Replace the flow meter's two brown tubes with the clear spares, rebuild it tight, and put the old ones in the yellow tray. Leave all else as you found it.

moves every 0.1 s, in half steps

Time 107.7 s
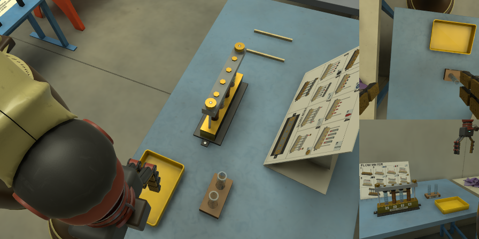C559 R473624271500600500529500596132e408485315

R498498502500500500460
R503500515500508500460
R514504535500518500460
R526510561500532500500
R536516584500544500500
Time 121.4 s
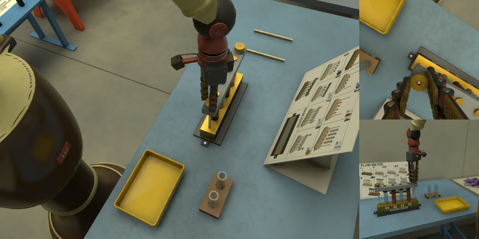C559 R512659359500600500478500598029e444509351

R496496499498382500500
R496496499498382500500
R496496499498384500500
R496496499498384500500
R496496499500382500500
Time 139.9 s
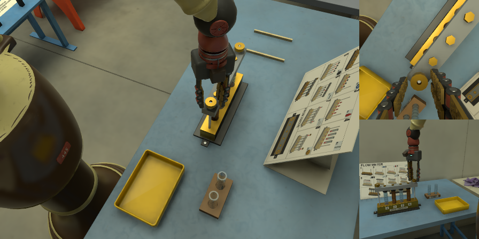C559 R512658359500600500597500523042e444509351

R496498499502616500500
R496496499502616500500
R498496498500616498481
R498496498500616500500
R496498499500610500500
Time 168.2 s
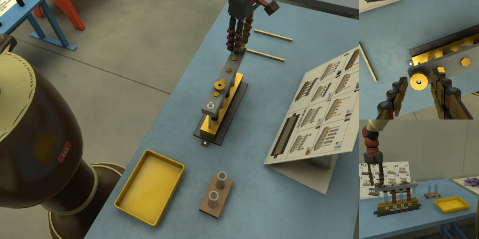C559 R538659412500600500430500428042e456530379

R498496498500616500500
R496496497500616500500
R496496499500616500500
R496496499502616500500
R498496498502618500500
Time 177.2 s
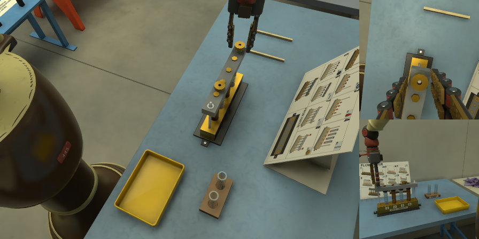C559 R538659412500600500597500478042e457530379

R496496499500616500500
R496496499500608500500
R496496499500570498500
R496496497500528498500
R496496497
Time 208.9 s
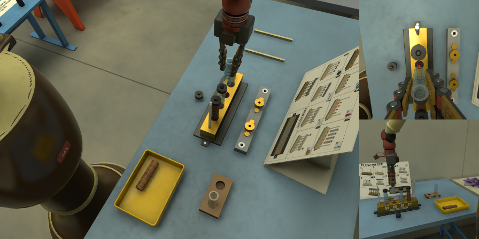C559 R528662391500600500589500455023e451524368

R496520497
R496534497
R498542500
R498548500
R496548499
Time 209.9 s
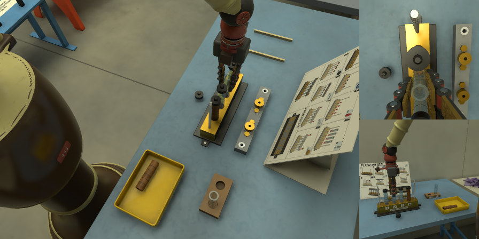C559 R528681391500600500589500455023e457536370

hold
R498496498
R498496498
R498496498500500500521
hold
R496496499
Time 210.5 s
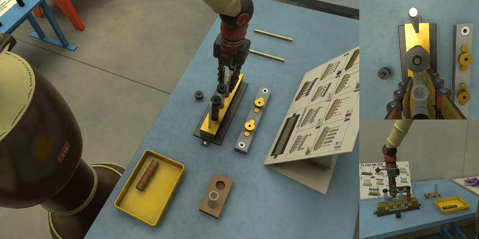C559 R528682391500600500589500455023e457537370

hold
hold
hold
hold
hold
R498494498
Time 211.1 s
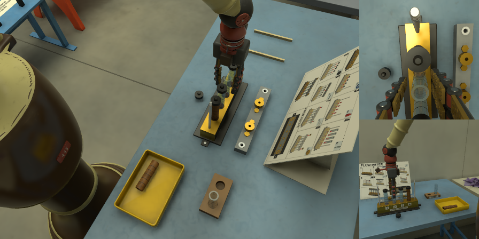C559 R528682391500600500589500455044e457537370

R498478498
R498460500
R498436500
R490426500e481466495
R462434509e467460500
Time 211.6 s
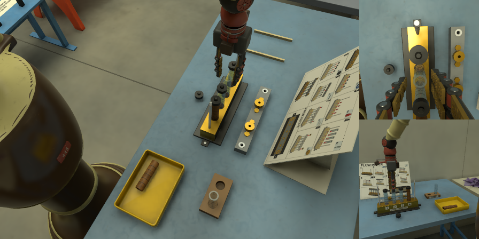C559 R527669392500600500589500455044e453529369

R427456522
R403486532500500500500
R401516533
R423558523
R457588515
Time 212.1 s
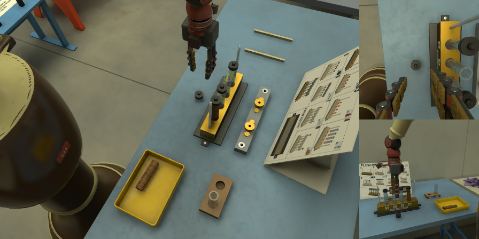C559 R506673399501600500589499455044e443522373

R481610503
R496608499
R496584497
R494556499
R496524499
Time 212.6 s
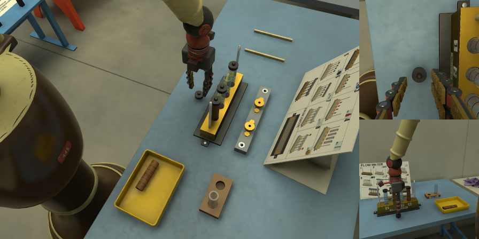C559 R505695399499600500589500455044e450538377

R496506497
R500496498
hold
hold
hold
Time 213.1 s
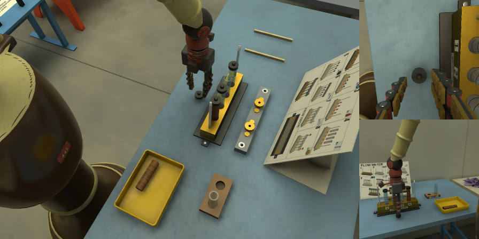C559 R505696399500600500589500455044e451539377

hold
R498496500
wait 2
R498498498
hold
R498504498
R498514500
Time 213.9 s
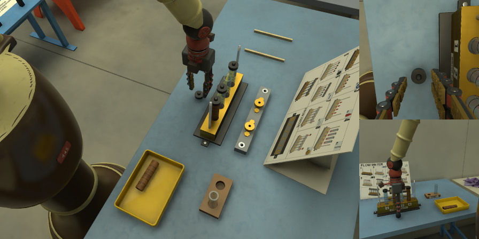C559 R506697399500600500589500455044e451540377

R498530500500500500479
R498544500
R498540500
hold
R498498500
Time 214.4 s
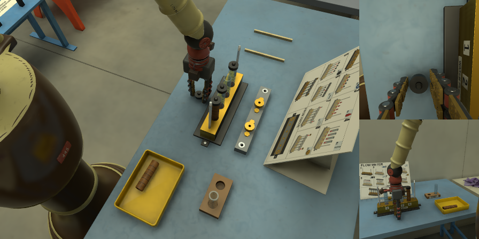C559 R506706399500600500589500455036e454547378

hold
hold
hold
R500496500500500500492
hold
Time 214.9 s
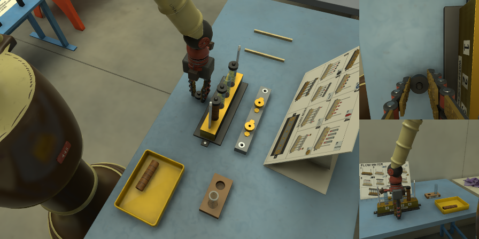C559 R505706399500600500589500455030e454547378

hold
R496496497
hold
hold
hold
hold
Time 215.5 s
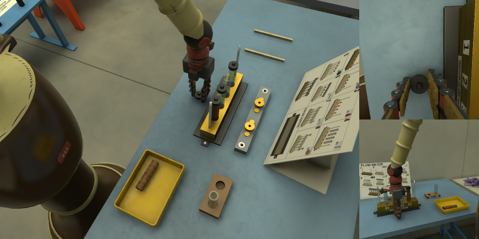C559 R506706399500600500589500455030e454547378

R496474497
R496450497
R498420500
R496406499
R498394500
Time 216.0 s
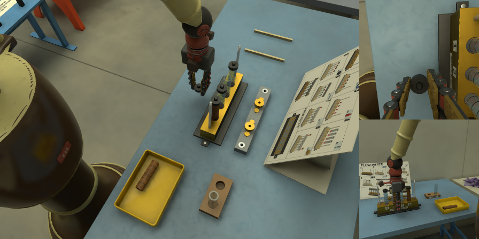C559 R505692399501600500589499455030e449536376

R498394498
R503396496
R509400494
R535418484
R565442475
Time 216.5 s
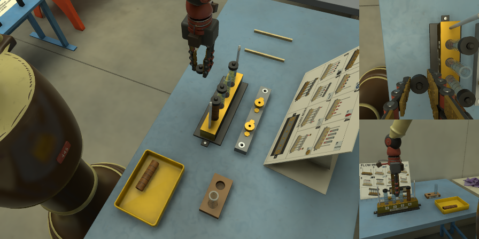C559 R509668398501600500589499455030e442520372

R583474468
R585492468
R565500475
R544496483
R516494491
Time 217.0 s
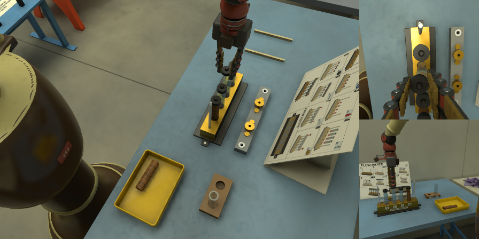C559 R528665391499600500589501455030e451526368

hold
R496494497
hold
R500498498
hold
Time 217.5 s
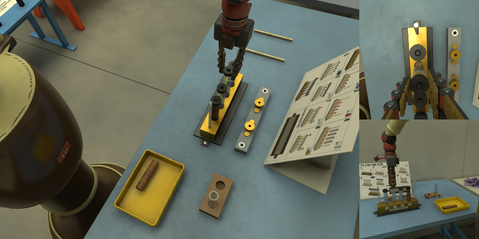C559 R528665391500600500589500455030e452526368

R498498500
hold
hold
R498496500
hold
hold
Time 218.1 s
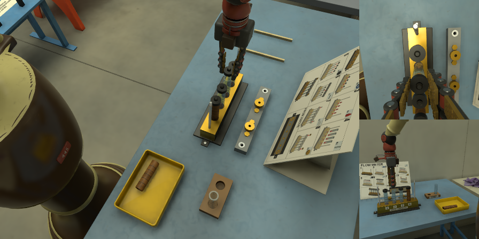C559 R528665391500600500589500455030e452526368

R496510499
R496522501
R496532501
R500528500
R498516498
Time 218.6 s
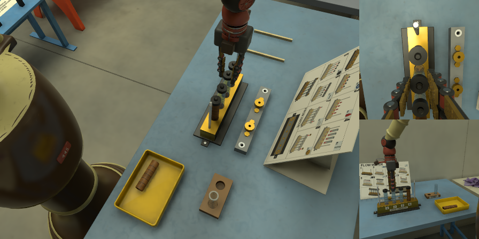C559 R528672392500600500589500455030e454530369

hold
hold
hold
hold
hold
R498498500500500500516
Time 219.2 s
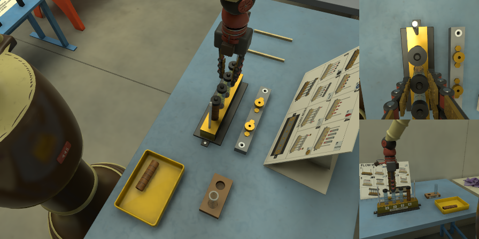C559 R529672392500600500589500455030e454531369

hold
hold
hold
hold
hold
hold
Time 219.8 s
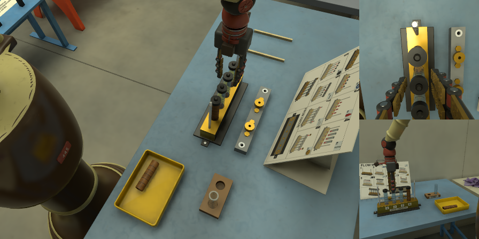C559 R529673392500600500589500455046e454531369

hold
R496484497
R496464499
R491452484
R475454455
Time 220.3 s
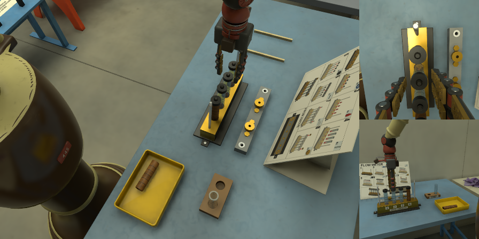C559 R528667391500600500589500455046e452527368

R460470426
R455484409
R456504413
R466522429
R477536455500500500477
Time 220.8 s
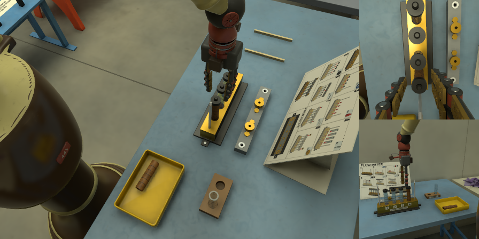C559 R518666371500600501589500455046e447519357

R487540481
R493530495
R498510500
hold
R496494497500500500500
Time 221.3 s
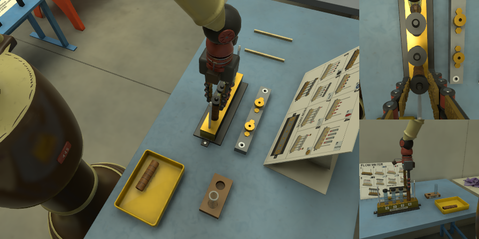C559 R517672369500600500589500455030e449522357

R496496497
hold
R498498500500500500492
hold
R496496499
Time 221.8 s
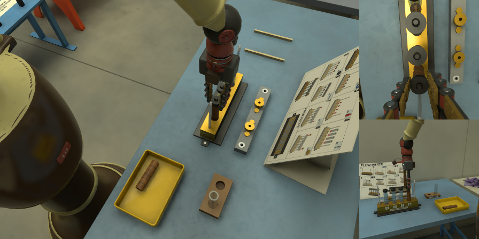C559 R517672369500600500589500455030e449523357

hold
hold
hold
R496494497
hold
hold
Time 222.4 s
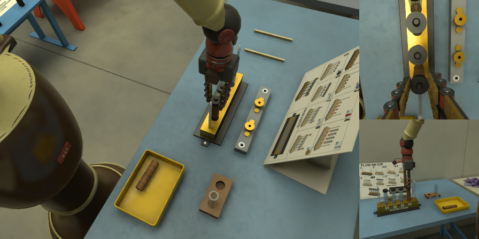C559 R517672369500600500589500455030e449522357

R496496499
hold
R498494500
R498482498
R494470501
R476460518
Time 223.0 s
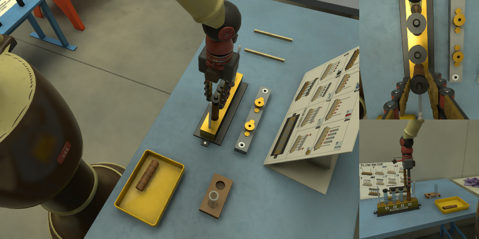C559 R517669369500600500589500455030e448520356

R457462537
R435478558
R425504570
R430542563
R449572546
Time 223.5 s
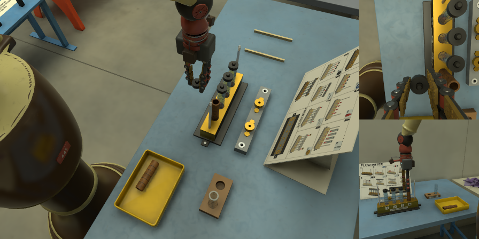C559 R502668383501600499589499455030e440515365

R472596521
R491606505
R498608498
R497606495
R496586497
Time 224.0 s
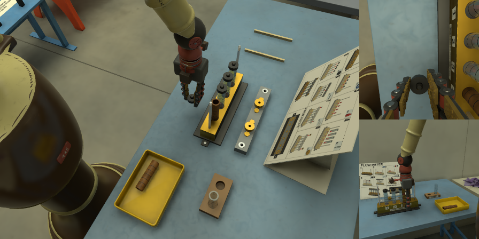C559 R499695386499600500589501455029e450534370

R496562497500500498515
R498536500
R496522497
R500508498
hold
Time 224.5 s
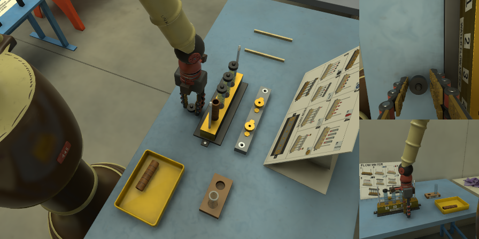C559 R499706386499600500589500455039e453543371

hold
hold
R496496499
hold
hold
hold
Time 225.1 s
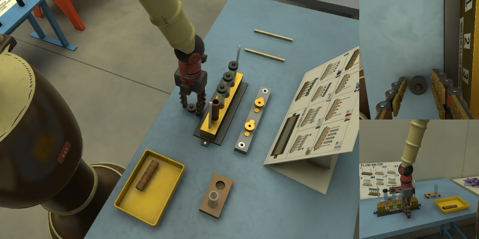C559 R499706386500600500589500455045e453543371

R498472498
R498442498500500498503e481466495
R498410500e468444488
R494394499500500500497
R500382500
